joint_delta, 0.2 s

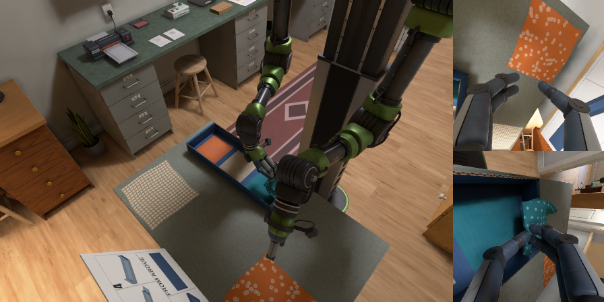R joints -23 -10 98 5 -87 -69, 371 10 80, -2 71 -70, -1 70 71, 0, tips 0 -5 146, 12 10 147, -12 8 147. L joints -5 9 100 -21 -63 -153, 617 217 213, 17 6 -98, 93 33 18, 29, tips 0 24 146, 12 -22 146, -12 -23 146. Torso joints 788. Base. Camera 866 350 950, -41 -49 -77, -71 70 -7

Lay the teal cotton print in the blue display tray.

R530494484499519469501t500510496i500493498m500493498 L500500500500500500499t500500499i500500500m500500500 B500500500
